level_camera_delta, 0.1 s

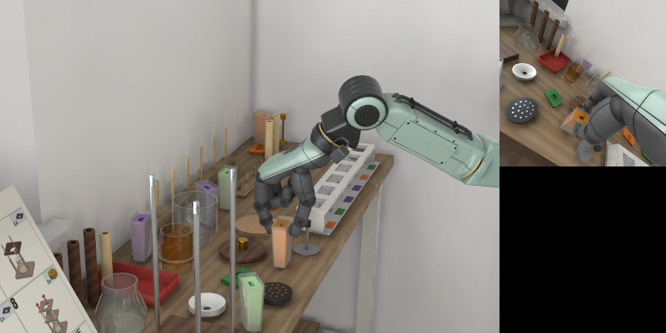R 63 605 1311, 0 100 0, -94 0 33, 11, tips 19 34 148, 21 75 150, 8 53 79, -13 50 71. Base. Camera 681, 0 35 94, 100 -1 0

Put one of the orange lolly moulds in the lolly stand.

R500481500500500500489t501514497i502486496m500500498r500500498 B500500500
